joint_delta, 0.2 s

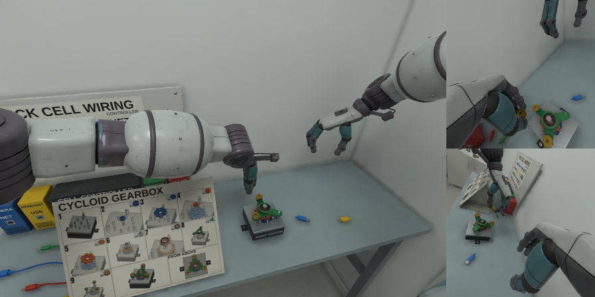R joints -20 125 -18 83 7 47 80, 575 -663 1105, 0 0 -100, 70 71 0, 60, tips 21 18 153, 34 98 154, 9 98 154. L joints 103 -2 -106 89 63 -53 71, 592 -354 1031, -12 -5 -99, -83 56 7, 15, tips 21 -41 153, 34 -77 154, 9 -76 154. Torso joints 554. Base. Camera 128 -37 1554, 75 -35 -56, -42 -91 0

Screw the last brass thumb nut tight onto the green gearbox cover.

R503500499501500500500501t500500500i500500500m500500500 L445437551506382329646485t502489497i499506498m500504498 T499 B500500500
